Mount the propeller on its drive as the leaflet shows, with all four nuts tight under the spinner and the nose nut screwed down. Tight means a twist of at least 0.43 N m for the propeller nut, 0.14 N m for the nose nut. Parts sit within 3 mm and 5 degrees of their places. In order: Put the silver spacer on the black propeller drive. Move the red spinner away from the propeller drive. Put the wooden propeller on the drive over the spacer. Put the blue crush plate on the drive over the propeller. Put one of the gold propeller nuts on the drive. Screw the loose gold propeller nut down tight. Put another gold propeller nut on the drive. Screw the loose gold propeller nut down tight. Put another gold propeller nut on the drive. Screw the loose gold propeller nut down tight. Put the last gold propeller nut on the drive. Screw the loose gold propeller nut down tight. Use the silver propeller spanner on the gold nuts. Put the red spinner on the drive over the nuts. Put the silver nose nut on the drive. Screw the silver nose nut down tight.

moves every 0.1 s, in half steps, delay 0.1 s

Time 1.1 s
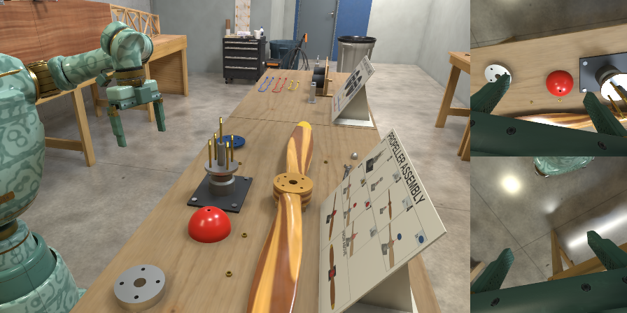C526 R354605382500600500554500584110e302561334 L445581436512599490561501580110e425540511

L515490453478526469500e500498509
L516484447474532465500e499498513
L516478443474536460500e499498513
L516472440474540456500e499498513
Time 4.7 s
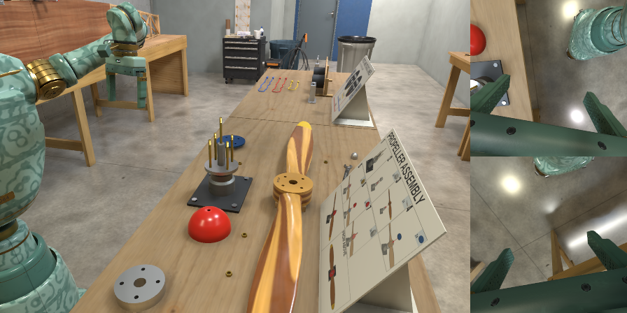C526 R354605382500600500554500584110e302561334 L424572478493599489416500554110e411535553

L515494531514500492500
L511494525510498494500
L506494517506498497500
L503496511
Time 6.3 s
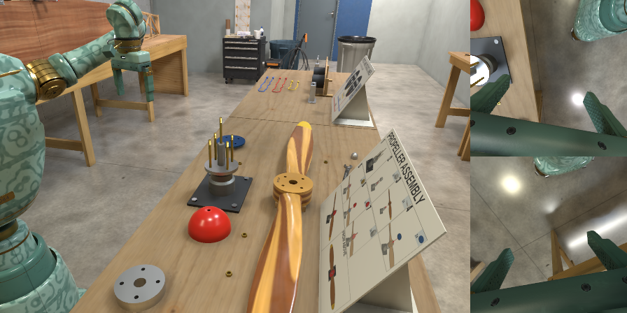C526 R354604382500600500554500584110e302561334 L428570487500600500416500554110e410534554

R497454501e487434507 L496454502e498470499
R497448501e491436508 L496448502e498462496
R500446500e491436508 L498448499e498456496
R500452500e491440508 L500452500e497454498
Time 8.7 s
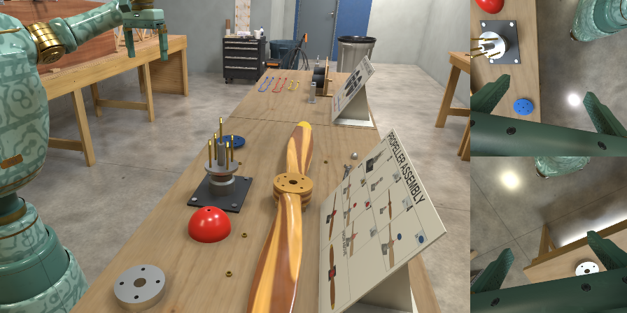C526 R375579388500600500546500589110e319526340 L439544499500600499411501546110e414512563

B528523535
B528523536
B527522535
B527521534
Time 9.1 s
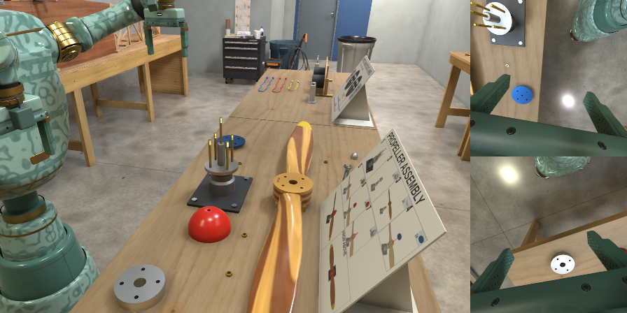C526 R398579399500600500536500593110e346526344 L450545515500600499407500536110e418512575

B525519531
B522517528
B519515523
B515512519
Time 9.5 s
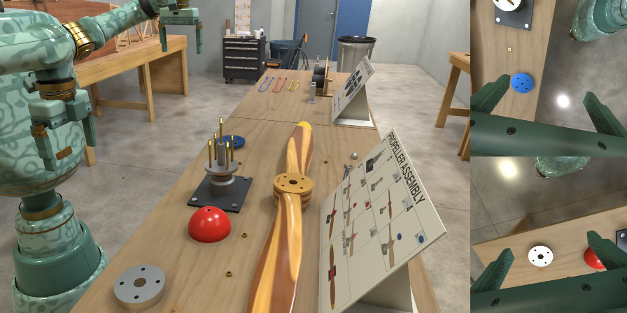C526 R417579409500600500528500596110e371526350 L459545530500600499404500528110e421512587

B511509514
B507505508
hold
hold
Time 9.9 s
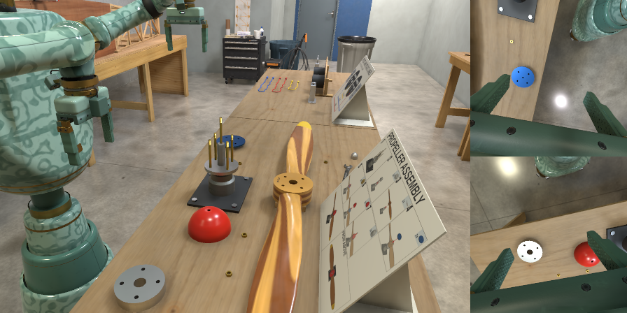C526 R424579413500600500525500597110e382526354 L462545536500600499403500525110e422512593

hold
hold
hold
hold
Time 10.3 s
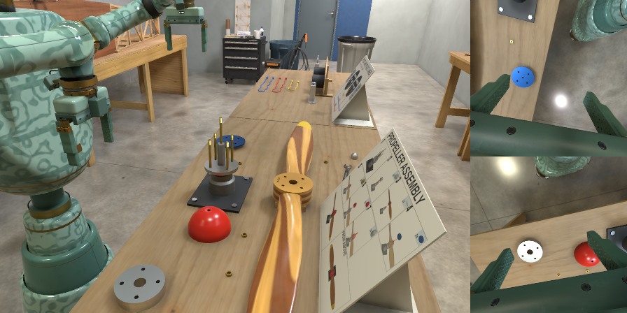C526 R423579413500600500525500597110e382526354 L461545535500600499403500525110e423512593

hold
R502508492504510498500
R508520482508524493500
R511536467515544490500
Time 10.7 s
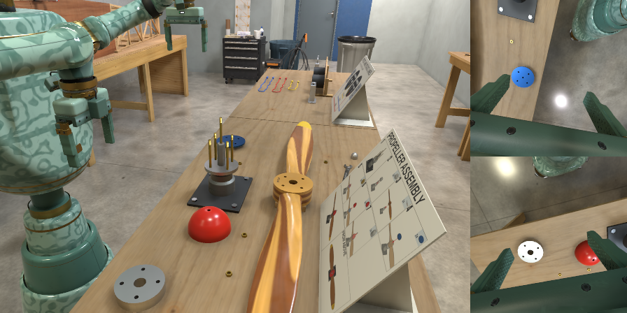C526 R424580412501600502530498595110e381527353 L461545535500600499403501525110e423512592

R517548454521562487500
R524562442531578485500
R530572434540588486500
R532576431546592492500
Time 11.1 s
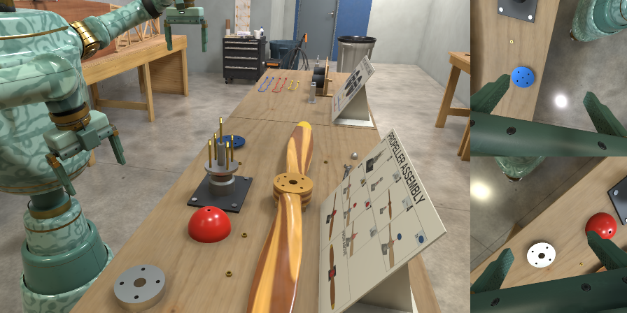C526 R428592402514598516569478569110e369537347 L461545535500600499403501525110e423512592

R532576431549592495500
R531578433556590499500
R529578432561588502500
R530574427564584509500
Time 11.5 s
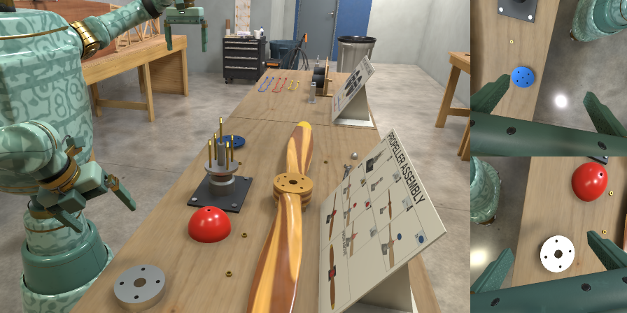C526 R435608388533587536593464503110e352546343 L461545535500600499403501525110e422512593

R532570424567578512500
R530564430564568513500
R525556443555556513500
R518540460542540510500
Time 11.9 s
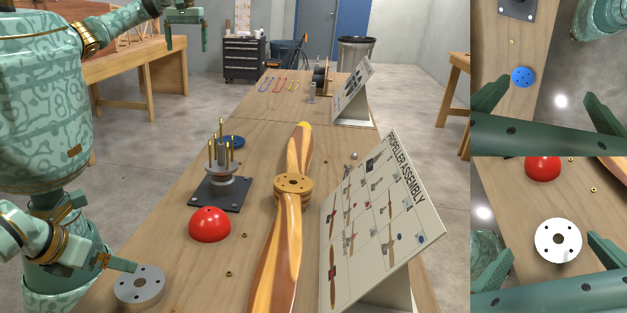C526 R441622374548571551581485443110e348552344 L461545535500600499403501525110e422512593

R511526476528524507500
R506512490512512502500
R504504498504504500500
hold
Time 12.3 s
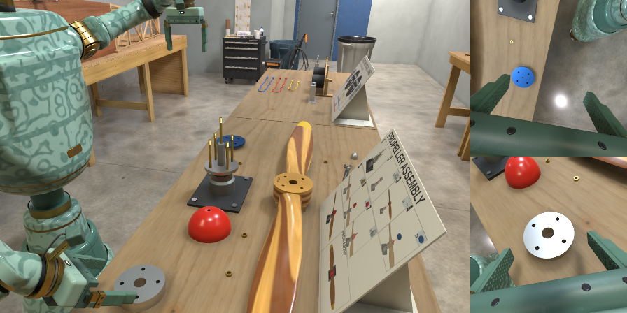C526 R443627369553565555571500430110e349558345 L461545535500600499403501525110e423512592

hold
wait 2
R502512508
R509526517
R522540526
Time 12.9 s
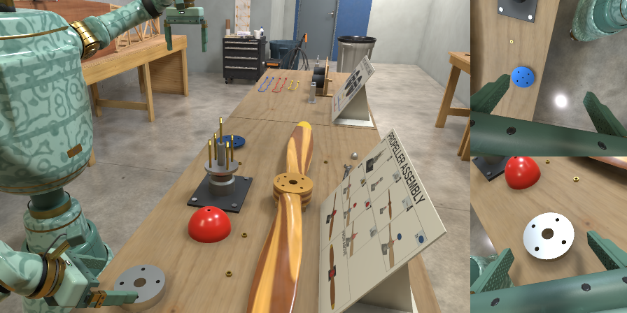C526 R443627370553564555572500430110e350559346 L461545535500600499403501525110e423512592

R529546530e538528514
R529548535
R527542534
R517530526
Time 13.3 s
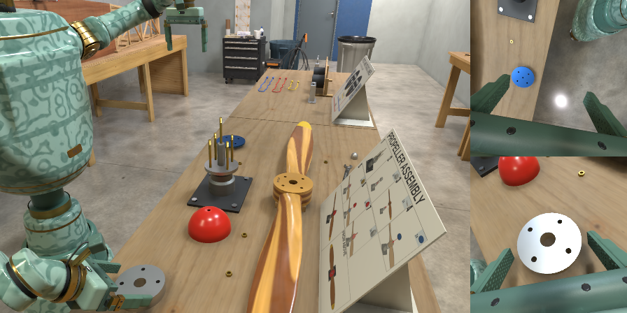C526 R449637376553564555572500430110e357565348 L461545535500600499403500525110e423512592

R510516515
R503508506
hold
hold
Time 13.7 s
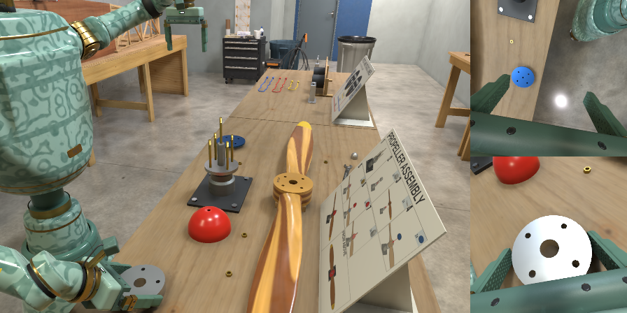C526 R451641380553564555572500430110e360568351 L461545535500600499403501525110e423512592

R500498500500500500460
R500498500500500500460
R500498500500500500460
R500498500500500500490
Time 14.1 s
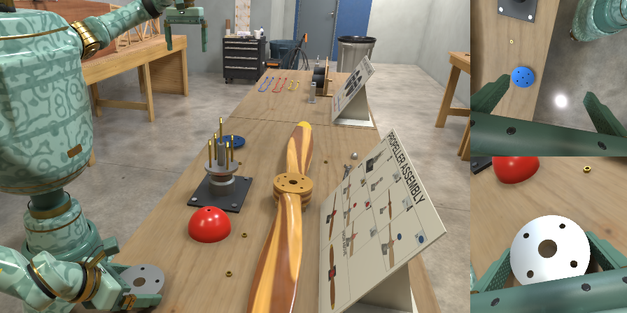C526 R451641380553564555572500430103e360568351 L461545535500600499403500525110e423512592

R500498500500500500490
R500498500500500500490
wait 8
R499488502
R501476507
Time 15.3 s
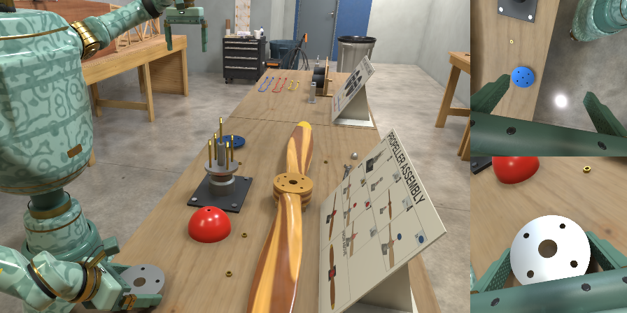C526 R451641380553564555572500430103e360568351 L461545535500600499403500525110e423512592

R509456521500498500500
R515440538500494500500
R525428558500492500500
R532424578500490500500
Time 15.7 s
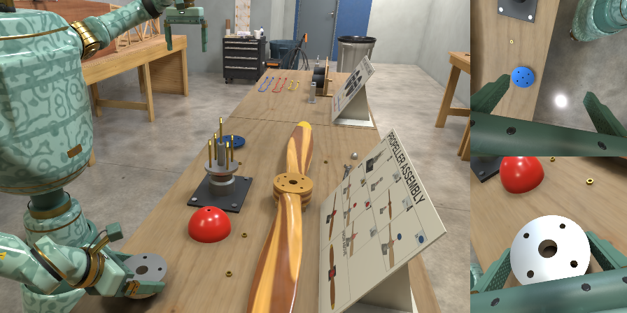C526 R454632385552565556573500432103e362562349 L461545535500600499403500525110e423512592

R537422592500488500500
R540420596500486500500
R539422598500486500500
R538424600500486500500
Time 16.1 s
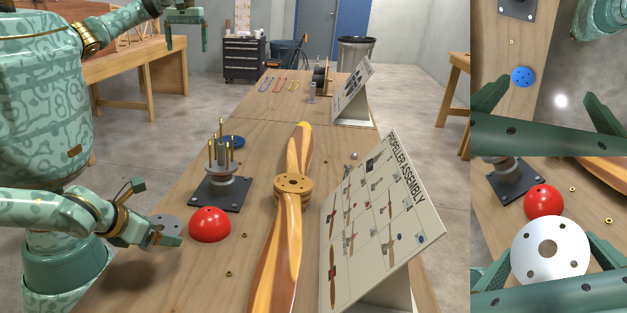C526 R461619401547565559578500438103e369558350 L461545535500600499403500525110e423512592

R539424602500486500500e568468527
R538424600500488500500e574462532
R540422601501488498500e574466540
R538422604501486498500
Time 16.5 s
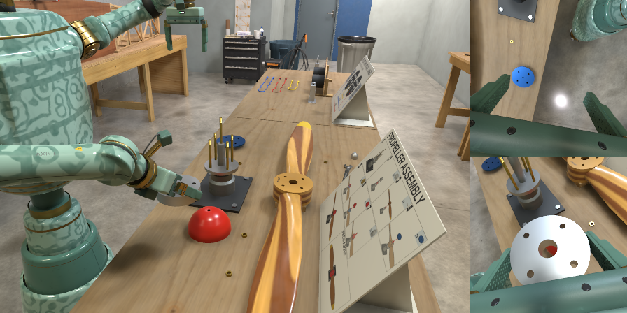C526 R469604422541566563584500445103e383552355 L461545535500600499403500525110e423512592

R537422606501486498500
R535424605500488500500
R535422605501488498500
R538420604501486498500
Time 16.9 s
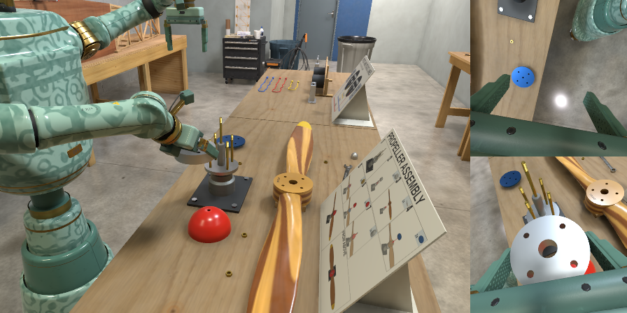C526 R477589444534566567589501454103e399545366 L461545535500600499403500525110e423512592

R539422602501486498500
R539426598503488499500
R533442588504488498500
R528464573502490497500
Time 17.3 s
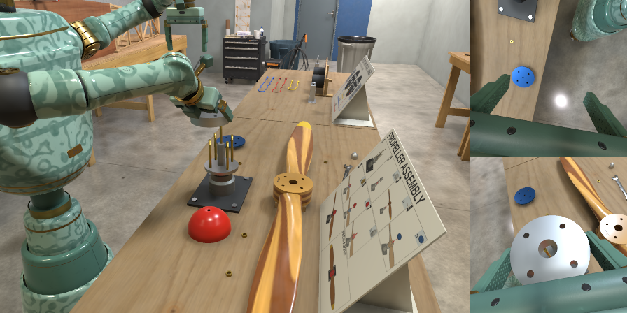C526 R485574465528566570593501463103e412538384 L461545535500600499403500525110e423512592

R520492550502492497500
R513516530503492499500
R506536510
R501544503501498498500
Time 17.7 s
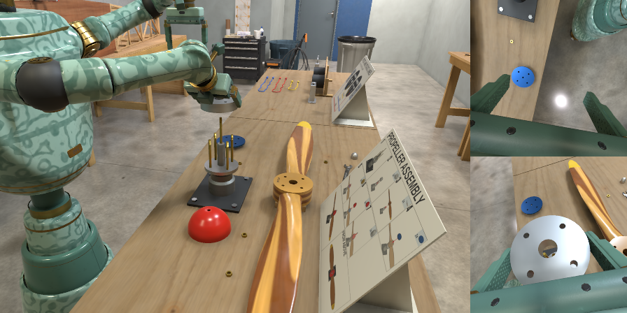C526 R490571477523565573595500470103e417538397 L461545535500600499403500525110e423512592

R498552499
R497554498
R497558498
R498554499
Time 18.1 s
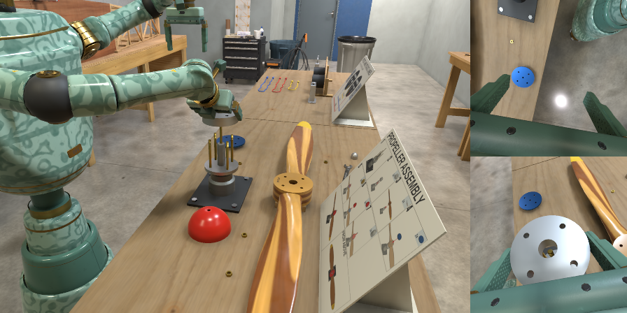C526 R491582478523564573596500471103e417545398 L461545535500600499403500525110e423512592

R498540499
R498524499
R498510499
hold
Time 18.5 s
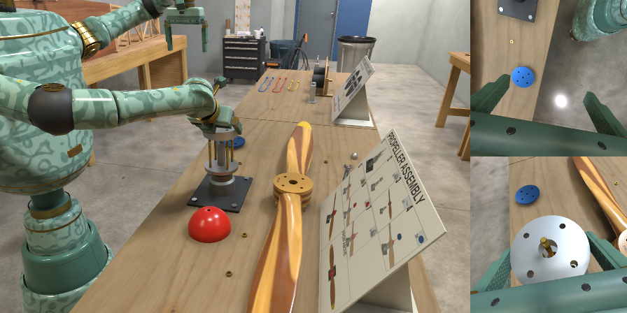C526 R491592477523564573596500471103e417550399 L461545535500600499403500525110e423512592

hold
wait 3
R500496500
R500498500502500501500
R499502502
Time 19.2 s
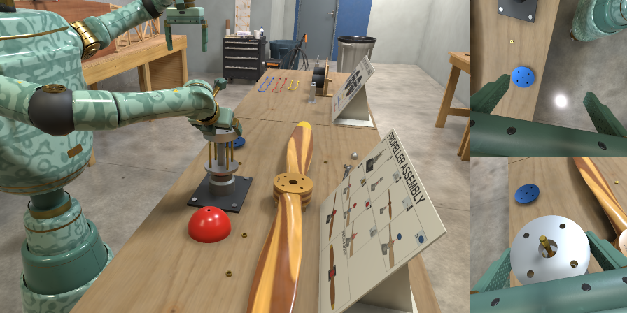C526 R491592477523564573596500470103e417550399 L461545535500600499403500525110e423512592

R499506502
R497508501
R498508499
R498506499
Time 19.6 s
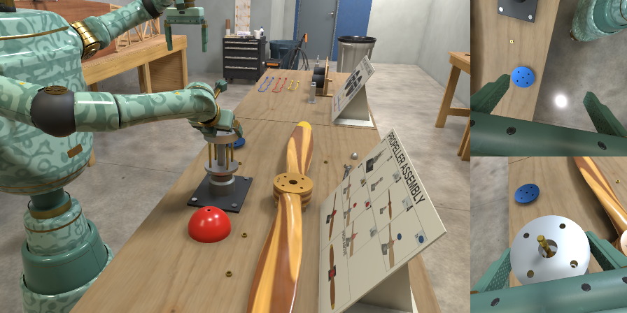C526 R491594478522564573596501471103e417551400 L461545535500600499403500525110e423512592

hold
R498498499
hold
hold
R498504499
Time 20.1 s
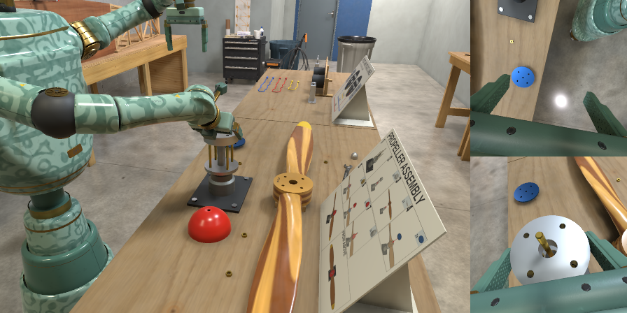C526 R491595478522564573596501471103e417552400 L461545535500600499403500525110e423512592

R498514499
R498528499
R498538499
R498550499
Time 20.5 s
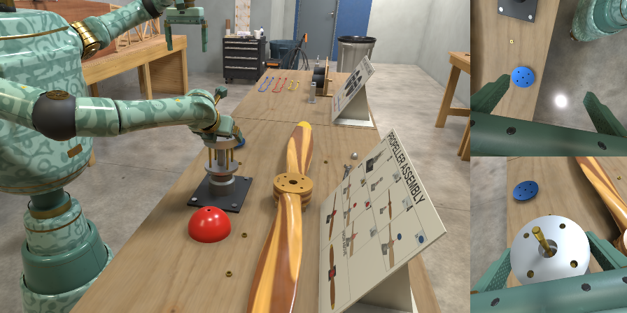C526 R491600478522564573596501470103e416556401 L461545535500600499403500525110e423512592

R498554499
R498554499
R498548499
R497534501
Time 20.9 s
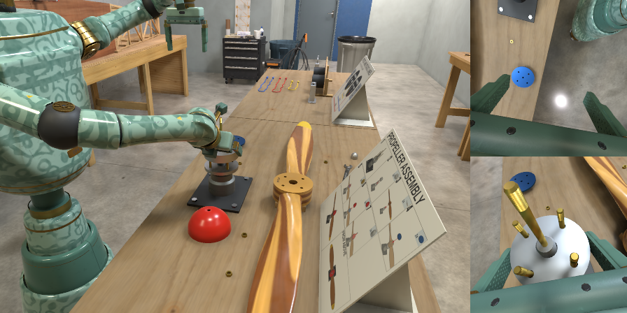C526 R491610478522564574596501471103e416561404 L461545535500600499403500525110e423512592

R497524501
R500512500
hold
R498500499
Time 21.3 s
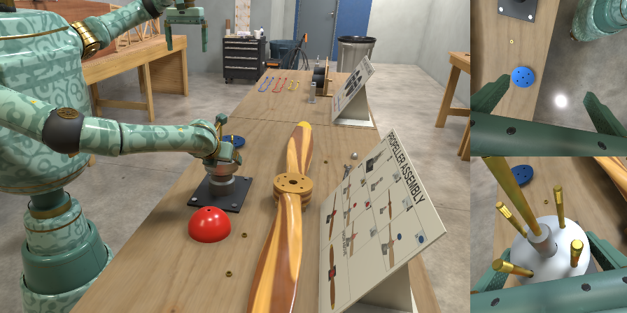C526 R491616478522564573596501470103e415564407 L461545535500600499403500525110e423512592

hold
hold
R497500501500500500514
hold
hold
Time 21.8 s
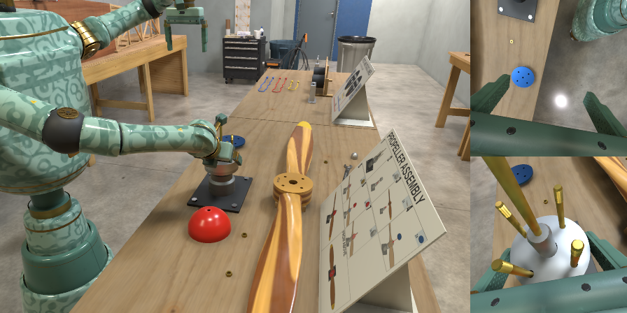C526 R491616478523564573596500470106e415564407 L461545535500600499403500525110e423512592

hold
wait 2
R498496492
R495490484
R490482469
